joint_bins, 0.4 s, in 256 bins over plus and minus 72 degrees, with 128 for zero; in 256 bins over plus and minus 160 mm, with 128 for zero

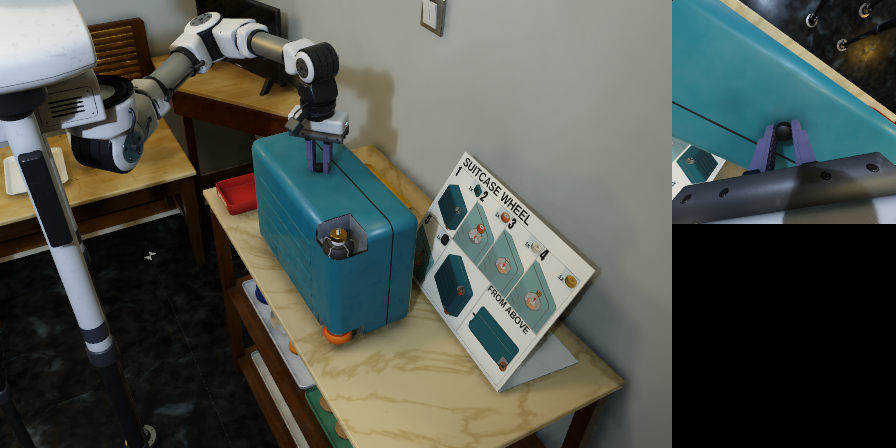R joints -43 101 75 120 73 97 56, 621 -127 292, 1 0 -100, -71 71 0, 21. Torso joints 664. Base. Camera 153 -1120 1006, 36 70 -62, 89 -45 0

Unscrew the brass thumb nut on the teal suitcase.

128 128 128 128 128 128 128 97 128 128 128 128
